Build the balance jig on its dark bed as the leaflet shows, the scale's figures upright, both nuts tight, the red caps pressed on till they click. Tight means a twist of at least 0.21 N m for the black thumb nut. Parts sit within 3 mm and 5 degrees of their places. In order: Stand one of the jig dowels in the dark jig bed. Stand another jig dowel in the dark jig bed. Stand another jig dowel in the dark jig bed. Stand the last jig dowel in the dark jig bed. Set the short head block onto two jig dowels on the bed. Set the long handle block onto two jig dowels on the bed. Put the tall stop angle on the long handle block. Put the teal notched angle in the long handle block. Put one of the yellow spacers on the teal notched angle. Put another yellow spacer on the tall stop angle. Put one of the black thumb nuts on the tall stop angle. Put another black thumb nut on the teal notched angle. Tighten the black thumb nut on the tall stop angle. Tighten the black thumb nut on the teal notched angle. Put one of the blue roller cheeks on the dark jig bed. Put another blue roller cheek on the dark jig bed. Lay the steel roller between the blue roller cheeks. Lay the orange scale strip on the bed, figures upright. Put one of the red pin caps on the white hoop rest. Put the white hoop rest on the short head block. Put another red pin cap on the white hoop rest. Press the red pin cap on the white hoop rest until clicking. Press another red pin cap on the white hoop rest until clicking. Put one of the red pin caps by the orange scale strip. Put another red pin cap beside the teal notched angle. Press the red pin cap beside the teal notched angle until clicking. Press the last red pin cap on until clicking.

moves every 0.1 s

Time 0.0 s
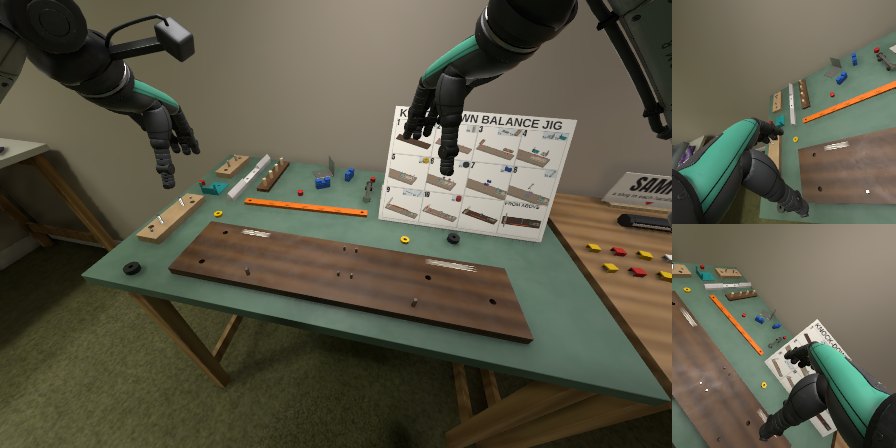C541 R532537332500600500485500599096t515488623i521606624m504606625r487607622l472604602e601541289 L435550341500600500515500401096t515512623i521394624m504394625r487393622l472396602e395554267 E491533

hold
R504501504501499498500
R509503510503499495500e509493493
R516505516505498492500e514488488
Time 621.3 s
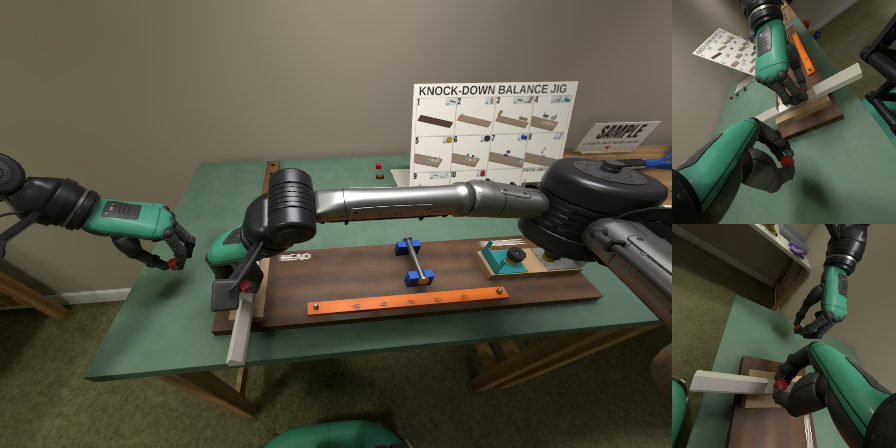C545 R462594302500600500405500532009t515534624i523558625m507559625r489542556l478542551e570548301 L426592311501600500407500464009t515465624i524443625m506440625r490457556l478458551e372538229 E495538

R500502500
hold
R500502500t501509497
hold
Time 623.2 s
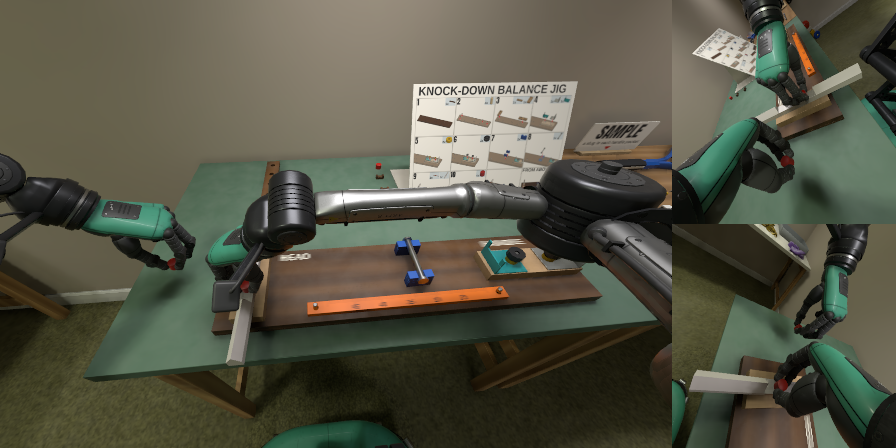C545 R461595302500600500405500532008t515534624i524557625m506558624r489542556l478542551e569549301 L426592311501600500407500464009t515466624i524443625m506440625r490457556l479458551e371538229 E495538

Lt501490497
Rt501512496i499495498
R501503500t502514496i498494498m500496499
R501501500t502516495i498493498
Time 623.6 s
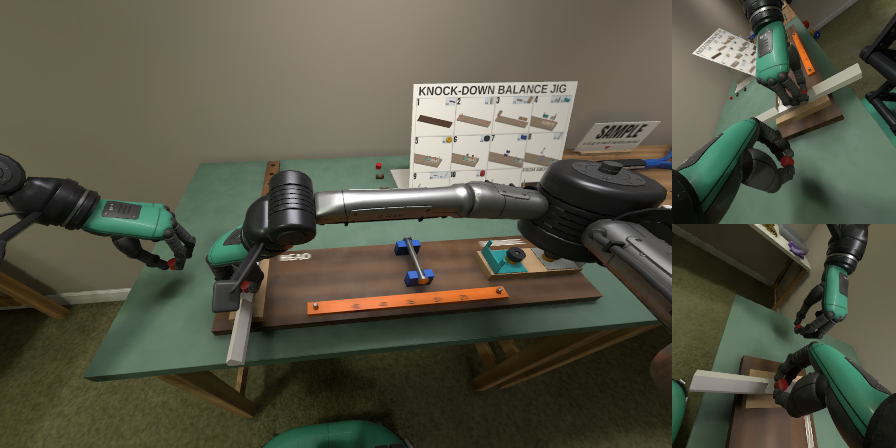C545 R461595302500600500405500532008t515534624i524557625m506558624r489542556l478542551e570549301 L426592311501600500407500464009t515466624i524443625m506440625r490457556l479458551e371538229 E495538

R500500500m500495499
R500499500m500494498
R500498500t502513496m500495498
R500498500t501512496i499493498
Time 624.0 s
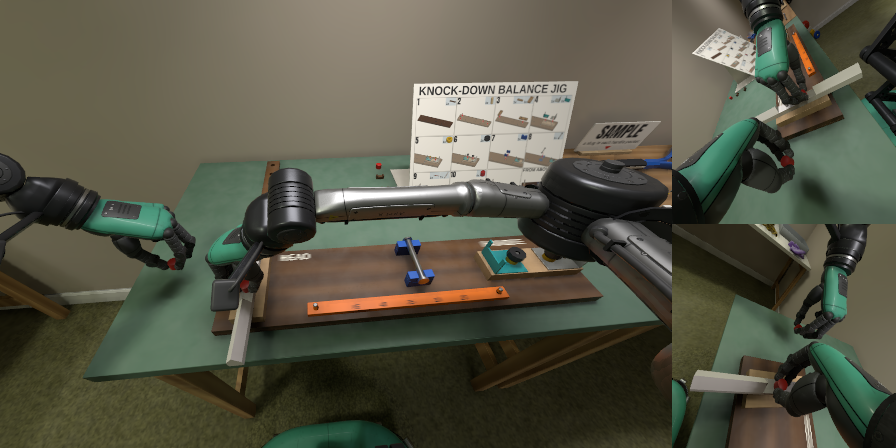C545 R462594302500600500405500532008t515535624i523558625m506559625r489542556l478542551e570548301 L426592311501600500407500464009t515466624i524443625m506440625r490457556l479458551e372538229 E495538

R500498500t501510497m500496498
Rt501509497i499494498m500497499
hold
Rt501508498i499495498
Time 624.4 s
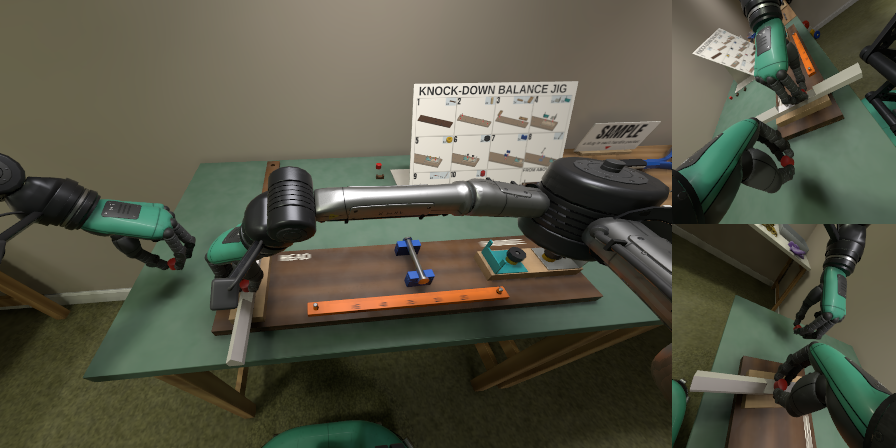C545 R462594302500600500405500532009t515535624i524558625m506559625r489542556l478542551e570548301 L426592311501600500407500464009t515466624i524443625m506440625r490457556l479458551e372538229 E495538

Rt501507498
hold
R500500499m500497499
R500501499
R500502500
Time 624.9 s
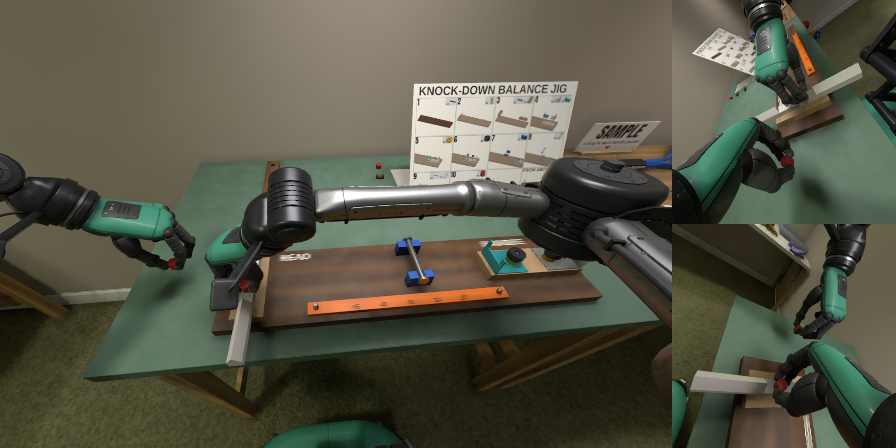C545 R462594302500600500405500532009t515534624i524558625m506559625r489542556l478542551e570548301 L426592311501600500407500464009t515466624i524443625m506440625r490457556l479458551e372538229 E495538

R500502500
hold
hold
Rt500504499i499498499m500499499
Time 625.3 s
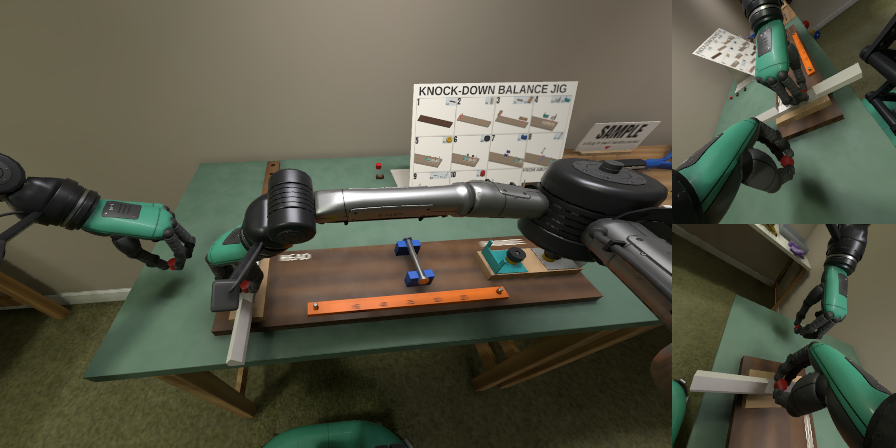C545 R462594302500600500405500532009t515534624i524558625m506559625r489542556l478542551e570548301 L426592311501600500407500464009t515466624i524443625m506440625r490457556l479458551e372538229 E495538

Rt500499500i500500501m500499500
Ri500501500m500501500
Rt500498500i500502500m500502500
Rt500498500i500502499m500503500
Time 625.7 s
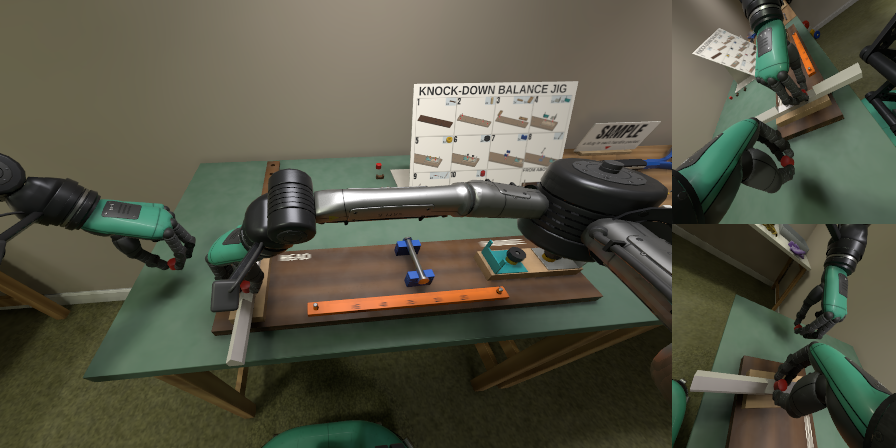C545 R462594302500600500405500532012t515532624i524559626m506560625r489542556l478542551e570548301 L426592311501600500407500464009t515466624i524443625m506440625r490457556l479458551e372538229 E495538

Rt500497500i500503500m500504500
Rt500496500i500506500m500506500r500499502l500499503
Rt500497500m500507500r500498506
Rl501498506
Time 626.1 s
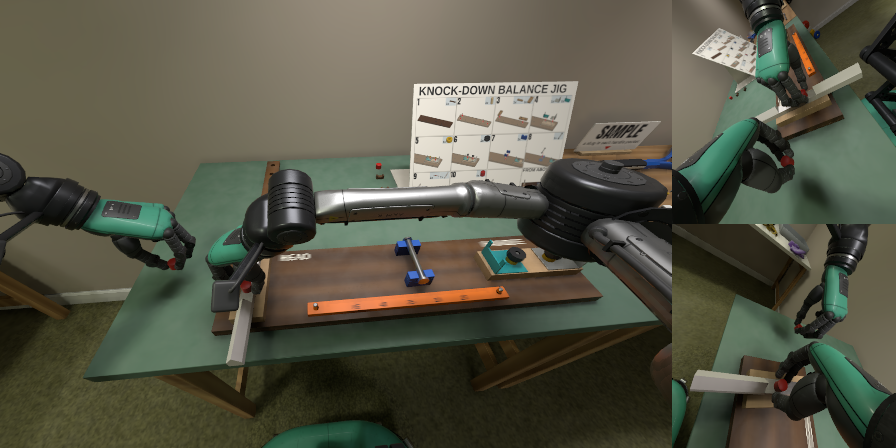C545 R462595302500600500405500532021t515528624i524564625m506565625r490541558l478541553e570548301 L426592311501600500407500464009t515466624i524443625m506440625r490457556l479458551e372538229 E495538

Rm500502500r500499503l500499503
Rm500499500r500500502l500500503
Rr500500502l500500502
hold
Rr500500502
Rr500500502l501500501
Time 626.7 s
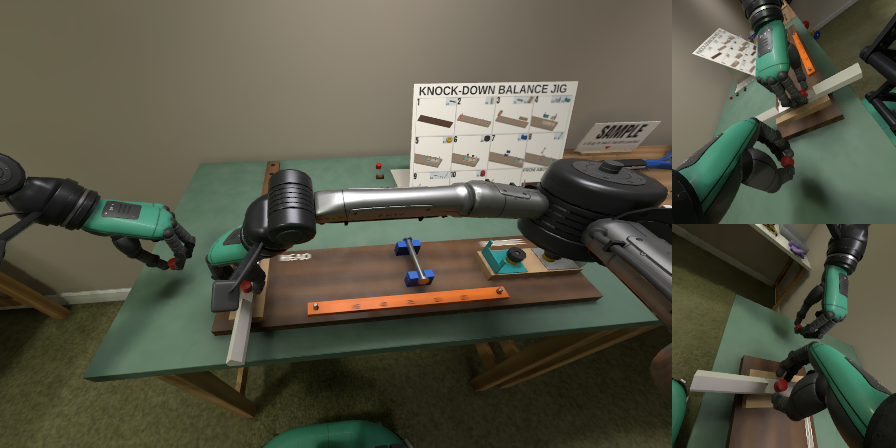C545 R462595302500600500405500532023t515528624i524566625m506566625r490540564l478540558e570548301 L426592311501600500407500464009t515466624i524443625m506440625r490457556l479458551e372538229 E495538

hold
Rr500500502
R500499500l500499501
R500497500
R500495500
R500493499
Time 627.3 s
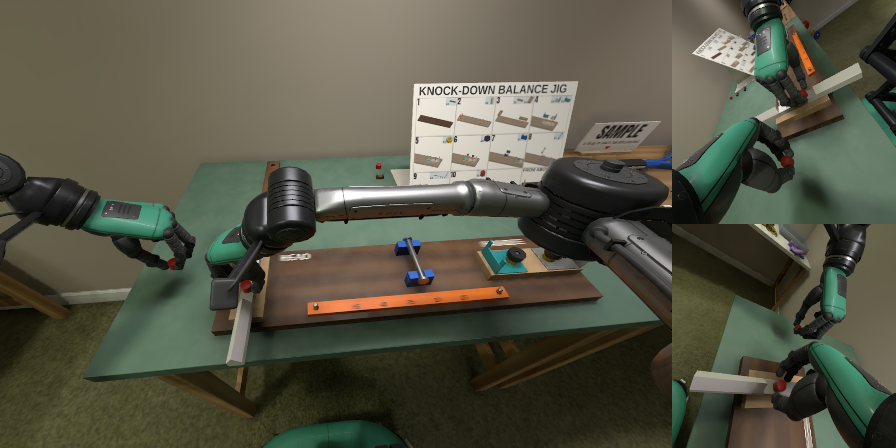C545 R462594302500600500405500532023t515528624i524566625m506566625r490540566l478539559e570548301 L426592311501600500407500464009t515466624i524443625m506440625r490457556l479458551e372538229 E495538

R501492499
R501492500
R501493500t500504500i500496500m500496500
R500494500t501507499i500496499m500498499r500500499
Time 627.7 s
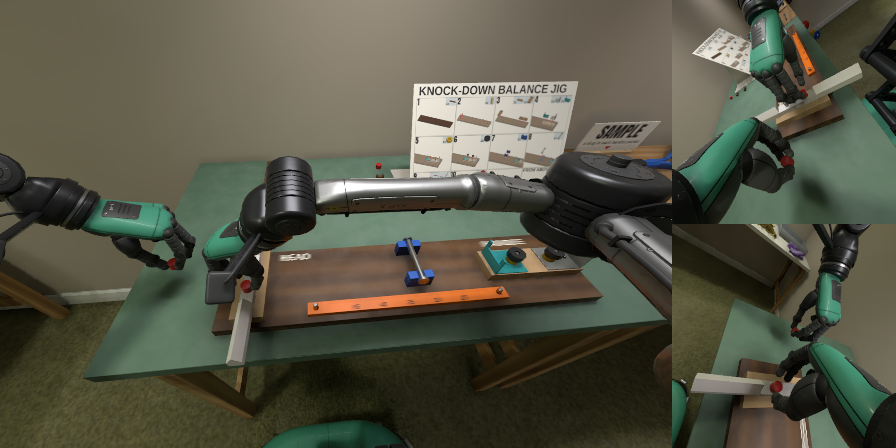C545 R462591302500600500405500532023t515528624i524566625m506566625r490540566l478539559e570546301 L426592311501600500407500464009t515466624i524443625m506440625r490457556l479458551e372538229 E495538

R500495500t500501500i500498500m500499500
Rt500502500i500498500m500499500
Rt501510497i499494499m500494499r500500498l500500498
Rt500503500i500497500m500497500r500500501l501500500
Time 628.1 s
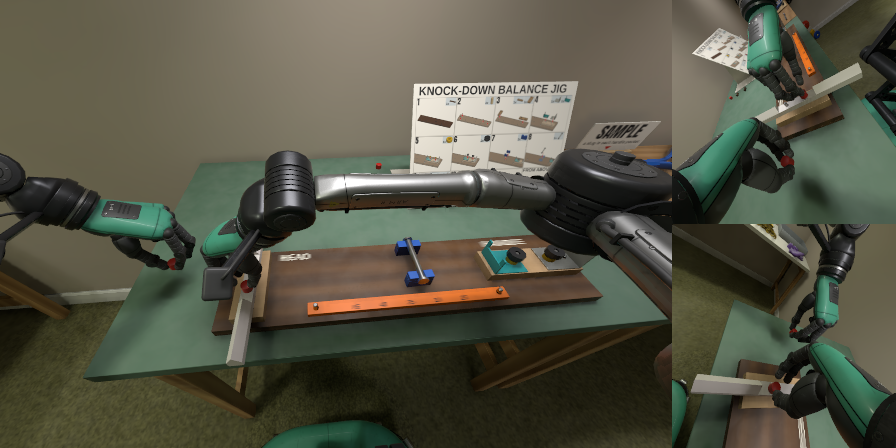C545 R462589301500600500405500532016t515532624i524562625m506564625r490540566l478539559e570546301 L426592311501600500407500464009t515466624i524443625m506440625r490457556l479458551e372538229 E495538

Ri500496500m500497501 Lt502490498i499506498m500505498
R501499500t499498502m500498501l500500501
Rt500500501m500497500
Rt501506498i499497499m500497498r500500499l500500499 Lt502491497
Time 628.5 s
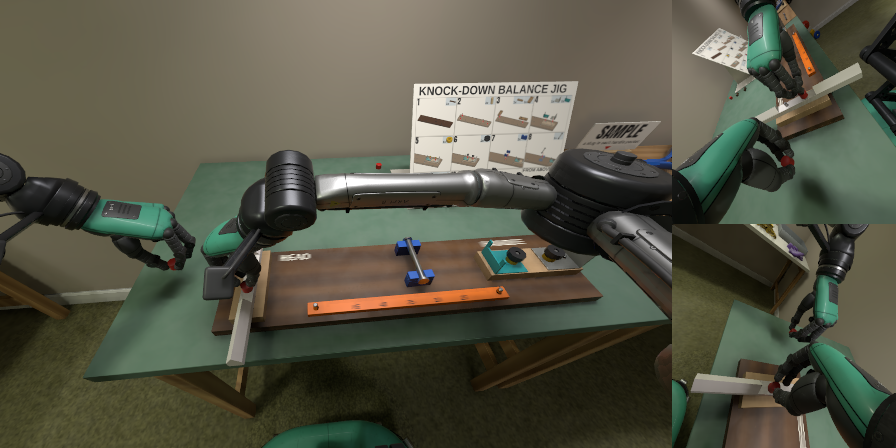C545 R462589302500600500405500532007t515535624i524557625m506559625r490540566l479539559e570546301 L426592311501600500407500464009t515466624i524443625m506440625r490457556l479458551e372538229 E495538

R500500500t500501500i500500501m500499500r501500500l501500500 Lt501493497i499505498m500503498
Rt500504499i500499500m500499500r500500499 Lt501495499i499504499m500503499
Rt501511496i499495498m500495498r500500497l500501498 Li499503499
Rt500501501i500496500m500497501r499500500l500500501 Lt501491498i499504499m500504499
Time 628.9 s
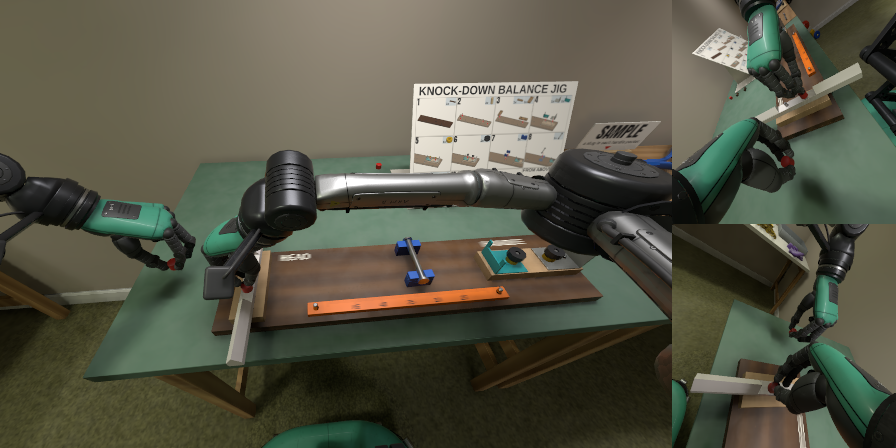C545 R462589302500600500405500532000t516541623i523555625m506556624r490540565l479539559e570546301 L426592311501600500407500464010t515467625i524443625m506440625r490457556l479458551e372538229 E495538

Rt499499502i501497501m500497501r500500501l500500501 Li499505498
Rt499497503 Lt501493498i499504499m500503499
Rt500502501i500497500m500496500 Lt501496499i499503499m500502499
Rt501509497i499494498m500496498r500500499l500500499 Lt501497499i499502499r500501501l500501501
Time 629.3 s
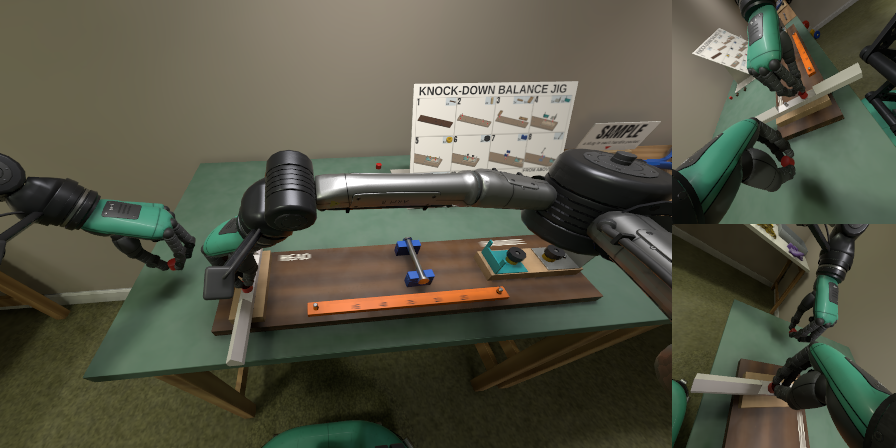C545 R462589302500600500405500532000t515540625i524552626m506553625r490540566l479539560e570546301 L426592311501600500407500464009t515466625i524443625m506440625r490457556l479458551e372538229 E495538

Rt502521491i497489495m500490495r500500497l500500497 Lt500497499m501501499r500501502l500501502
Rt504530485i496484493m499486492 Lt500497499i500501500r500501503l500501503
Rt504528485r500500497l501500497 Lt500495498i500502499
Rt504527486i497485493r500500497l501501497 Lt501492498i499503499m500503499
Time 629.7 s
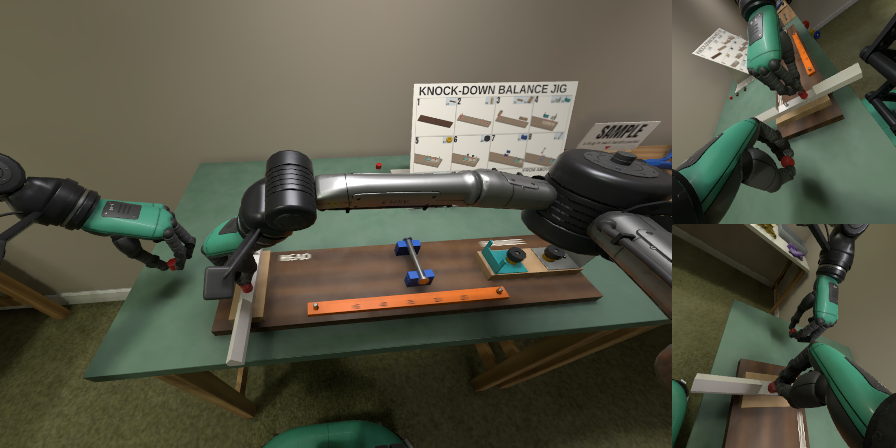C545 R462589302500600500405500532000t513544623i517552626m506550624r490540563l479539557e570546301 L426592311501600500407500464010t515467624i524443625m507440625r490458559l478459554e372538229 E495538

Ri502483492 Li499504499r499500499l500500499
Rr500500497l500500498 Lt501490497i499505498m499505498r499499498l500499498
Ri496486493r500501497l500500498 Lt501490497i499506498
Ri495487494l500500498 Lt501491497r500499498l500499498
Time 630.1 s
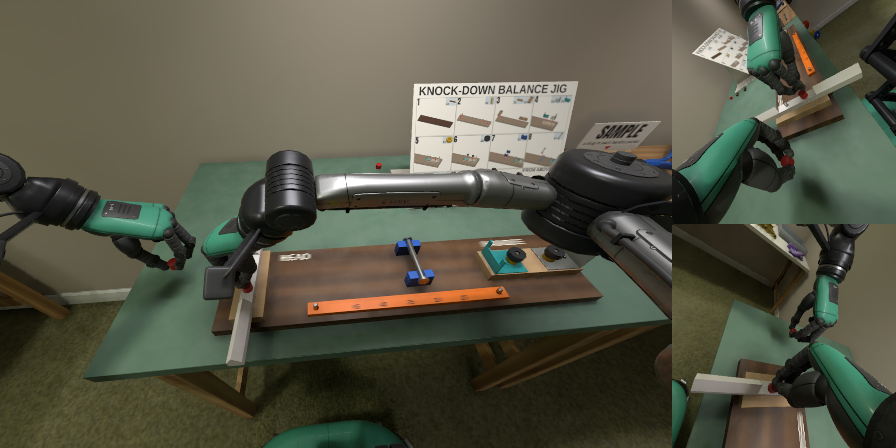C545 R462589302500600500405500532000t515546623i523549625m505549624r490540560l479540554e570546301 L426592311501600500407500464009t515465624i524443625m506440625r489457558l478459552e372538229 E495538

Rr500501497l500501498 Li499505498
hold
Rr500501498l500501499
Rl500501499 Lt501490497
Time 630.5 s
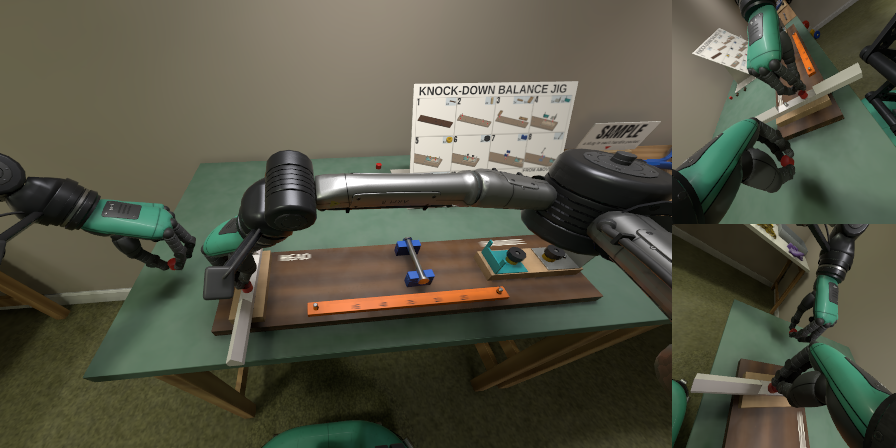C545 R462589302500600500405500532000t515547622i525548625m505549624r490542557l479541552e570546301 L426592311501600500407500464009t515465624i524443625m506440625r490457556l478458551e372538229 E495538

Ri494488494r500501499 Lt501489497i498506498m500505498
Rr500501499
R500501500i495487493
R499502500i499483492 Li499506498
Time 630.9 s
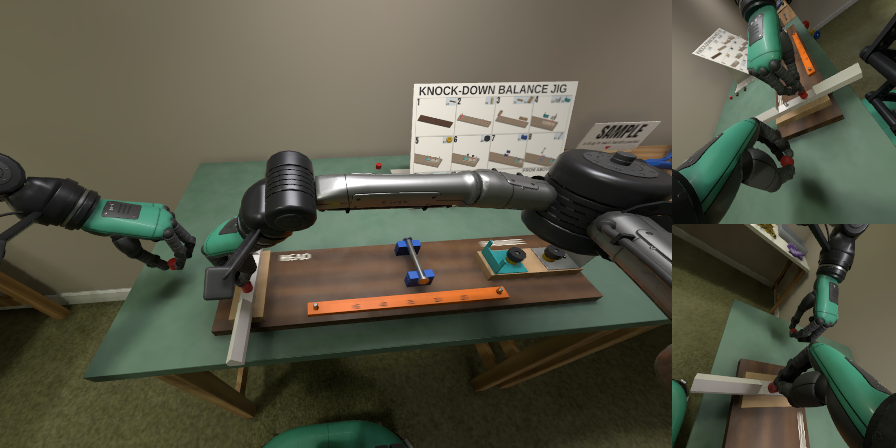C545 R462590302500600500405500532000t515548622i525550625m505549624r490542556l478541551e570546301 L426592311501600500407500464009t515465624i523443625m506440625r490457556l478458551e372538229 E495538

R499503500
Ri494489495 Lt501491497
R500501500t503521488
Li499505498m500504498
hold
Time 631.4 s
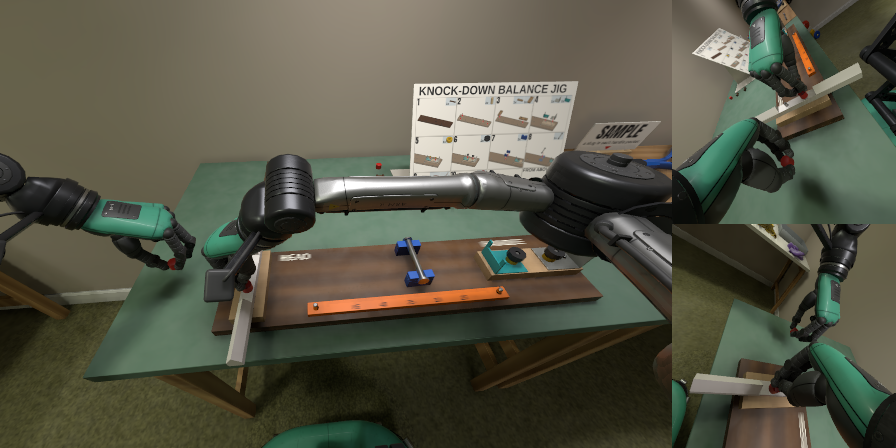C545 R462590302500600500405500532000t516550621i526546624m505549623r490543556l478541551e570546301 L426592311501600500407500464009t515466624i524443625m506440625r490457556l478458551e372538229 E495538

hold
R500501500 Lt501489497m500505499
Li499506498m500505498
R501502500 Lt501488496
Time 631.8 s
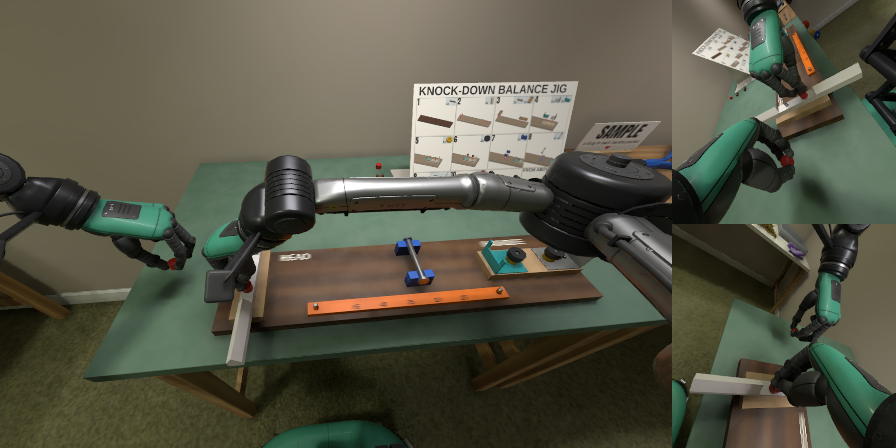C545 R462591302500600500405500532000t516550621i526546624m505549623r490543556l478541551e570546301 L426592311501600500407500464008t515465624i524443625m506440625r490457556l478458551e372538229 E495538

R501502499 Lt501489496
R500503499 Lt501490497
R500504500 Lt501491497m500505498
R501505500 Lt501490497
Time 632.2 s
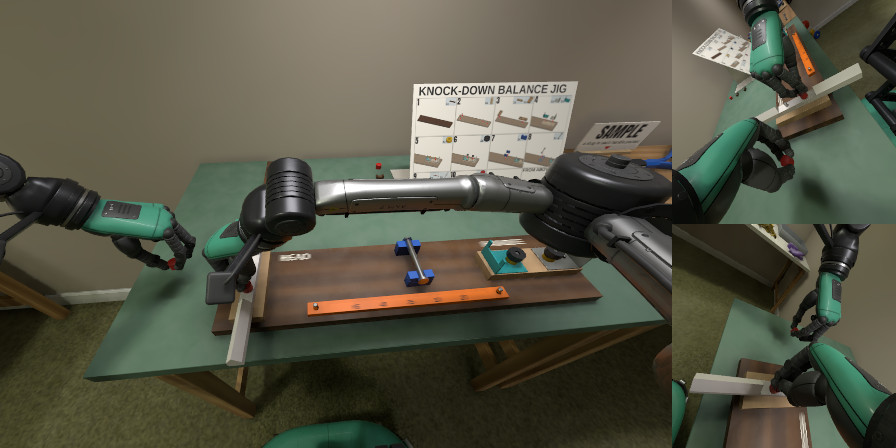C545 R461591302500600500405500532000t516551621i526546624m505548623r490543556l478541551e570547301 L426592311501600500407500464008t515465624i524443625m506440625r490457556l478458551e371538229 E495538

R501506500
R501507500i494490495
R500507500
hold
hold
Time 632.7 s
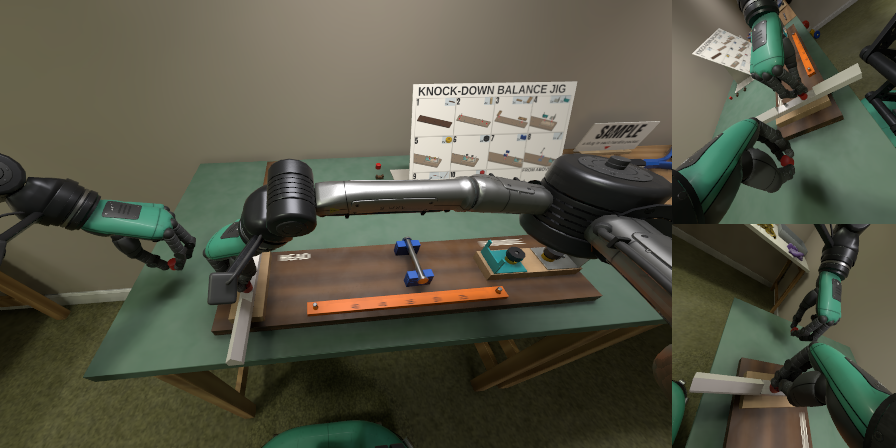C545 R461591302500600500405499532000t516551621i526547624m505548623r490543556l478541551e570547301 L426592312500600500407500464008t515465624i524443625m506440625r490457556l478458551e371538229 E495538

hold
R500509500
R500510500
R500511500500500499500
R500512500
hold
R500512500
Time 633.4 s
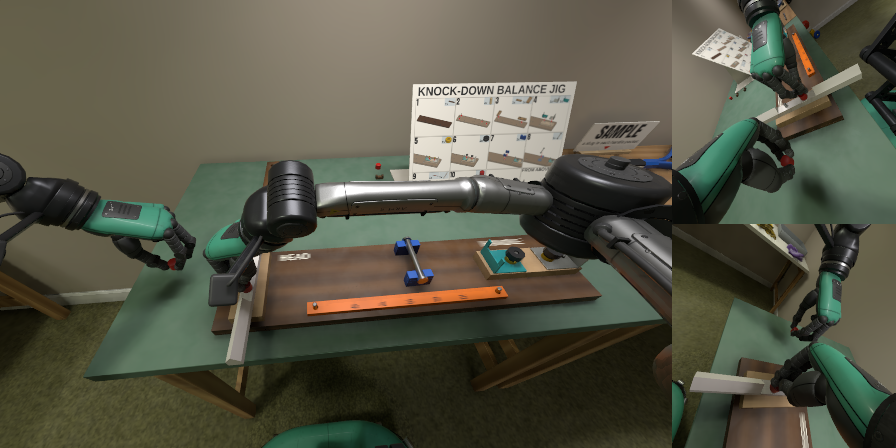C545 R461592302499600501405499532000t516552620i526547624m505548623r490543556l478541551e570547302 L426592312500600500407500464008t515465624i524443625m506440625r490457556l478458551e371538229 E495538

Rt502518490
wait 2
R500510500
R500508500
R499505500
R499502500
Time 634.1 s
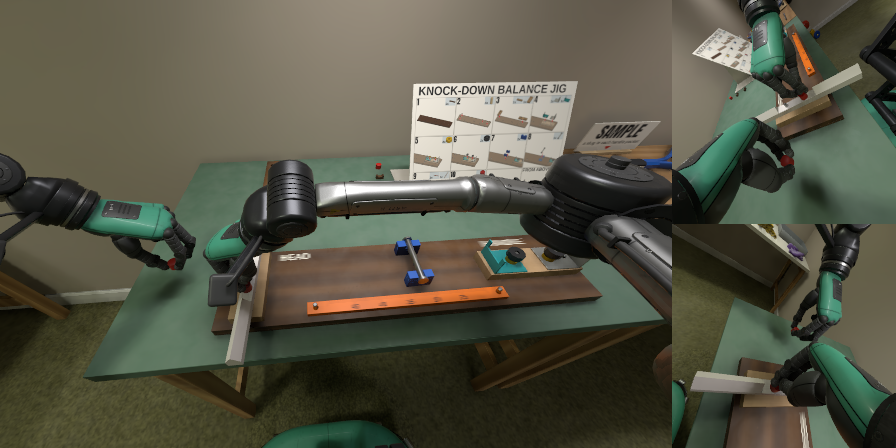C545 R462591302500600500405500532000t516553620i526547624m505547623r490543556l478541551e570547301 L426592311500600500407500464008t515465624i524443625m506440625r490457556l478458551e371538229 E495538

R499499500
R499496501
R499494501t502515492i494492496m500492496
R500495500t502517491i494491496r499501500
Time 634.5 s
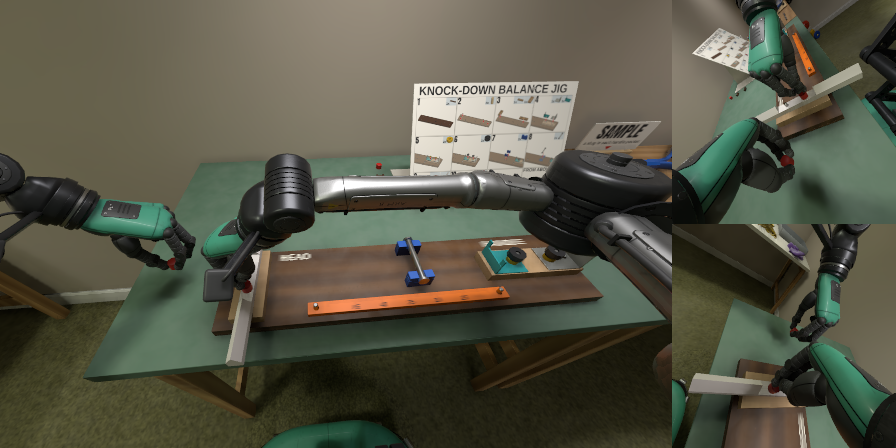C545 R461590302500600500405500532000t515553620i524548624m505547623r490543556l478541551e569546301 L426592311501600500407500464008t515465624i524443625m506440625r490457556l478458551e372538229 E495538

Rt503518490i495489495m500491495
Rt504518490i496487494
Ri495488494 Lt502490497i498506498
Rt501507496i495495497m501498499
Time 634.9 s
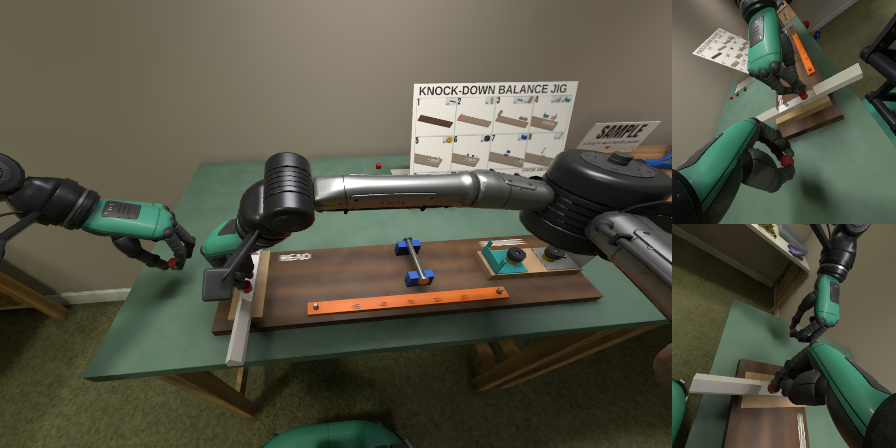C545 R462590302500600500405500532000t516556619i525545624m505542620r490543556l478541551e569546301 L426592311501600500407500464008t515465624i524443625m506440625r490457556l478458551e372538229 E495538

Rt503514492i495492496m500496498
Rt501505497i497498498m500502500r500499502l500499501
Rt500486503i500509500m501515504r501497504l501498506
Rt499476505i500519502m501522505r500499506l501498507
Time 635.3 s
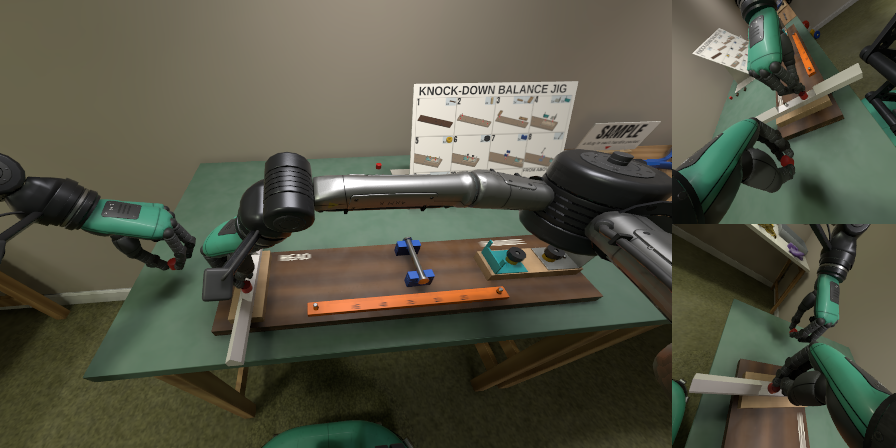C545 R462590302500600500405500532000t516556618i524549623m505543618r490541559l479540554e569546301 L426592311501600500407500464009t515465624i524443625m506440625r490457556l478458551e372538229 E495538

Ri500517502m501519506r500499504l500499504
Rt500473507i500513502l500500502
Rt500472508i501514503r500500502l500500502
Rt499471508i501514503m501517508r500500502
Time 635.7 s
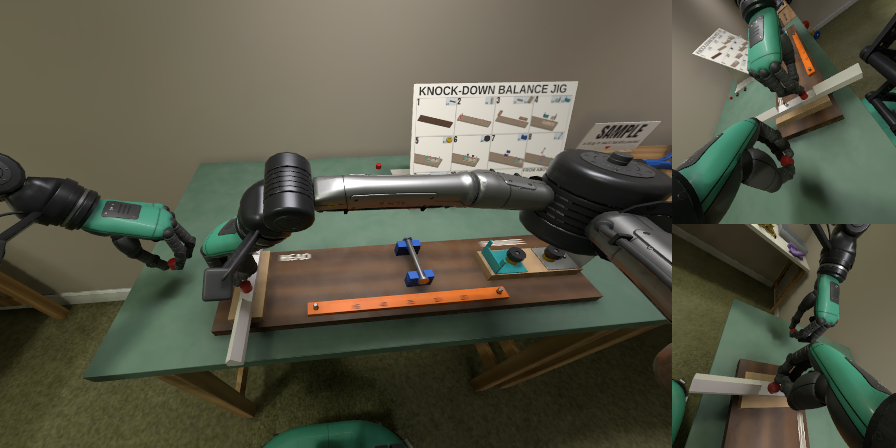C545 R462590302500600500405500532000t515555616i523553622m505544615r490541562l478539558e569546301 L426592311501600500407500464009t515465624i524443625m506440625r490457556l478458551e372538229 E495538

Rm501517508r500500502
Rt499474508m501516508r500500502
Rm500510503
Rm500507502
